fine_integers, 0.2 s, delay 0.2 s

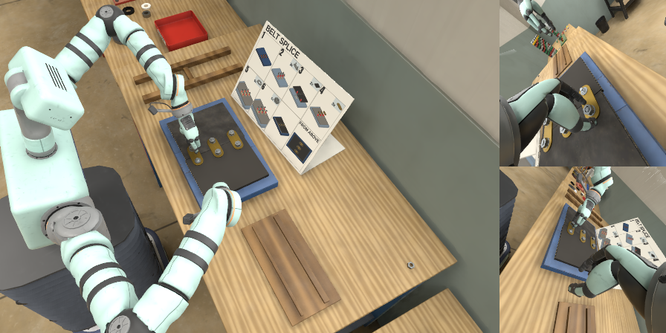R 431 -265 1000, 0 0 -100, 41 91 0, 17, tips 13 19 105, 13 60 105, 5 36 62. L 451 16 909, 0 1 -100, -15 99 1, 19, tips 13 -18 104, 13 -62 105, 5 -37 62. Base. Camera 290 -717 1887, 25 50 -83, 90 -44 0
43133,-26528,99956,6659,30689,49,1665,1256,1885,10487,1322,5978,10550,535,3643,6243,45059,1636,90877,-2343,31274,123,1858,1265,-1804,10410,1288,-6161,10538,496,-3683,6185,0,0,0

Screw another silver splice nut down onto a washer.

43170,-26620,99935,6663,30685,45,1689,1257,1895,10487,1319,5966,10547,537,3659,6202,44973,1575,90974,-13400,28406,-13,1884,1252,-1826,10409,1287,-6065,10539,481,-3715,6187,8,4,3
